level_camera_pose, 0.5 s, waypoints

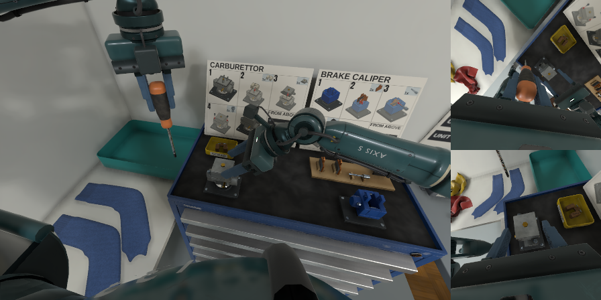R 13 368 330, -69 70 17, 23 -1 97, 66. L -129 198 342, -1 100 2, 96 1 27, 29. Base. Head 15 44. Camera 472, 0 70 72, 100 0 0
R503592333431570517523499597066 L468550335499600502596501527029 B500500500 E500500

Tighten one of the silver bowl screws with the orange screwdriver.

R522587328419556518522500598066 L473549334499600502593501536000
